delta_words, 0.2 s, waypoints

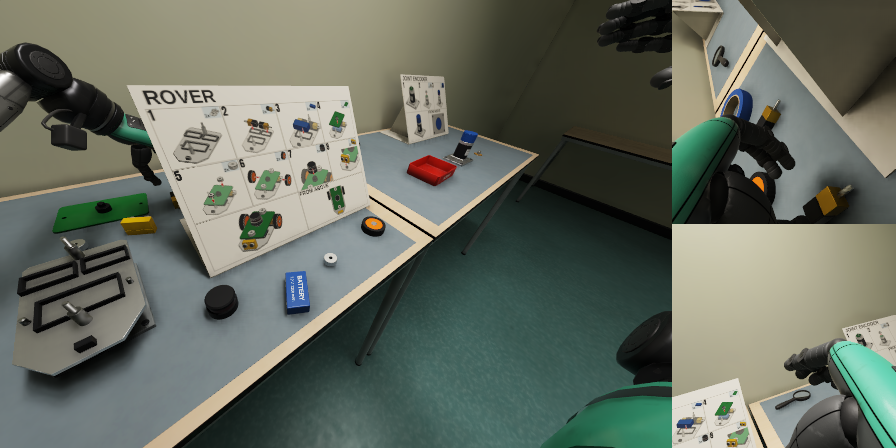R 325 -38 308, -80 51 31, 7 -44 90, 96, tips 15 -12 123, 21 106 124, 4 106 125, -13 107 122, -28 104 102. L -325 272 441, -16 96 23, -81 1 -58, 42, tips 15 -18 125, 23 -75 126, 6 -75 125, -10 -40 66, -21 -39 59. Base. Head -23 22. Camera 1146, 8 63 77, 99 -12 0

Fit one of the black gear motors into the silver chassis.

R right 1 L right 9 away 5 tipaway 0 open 1t500500500i500500500r500500500l499500499 B500500500
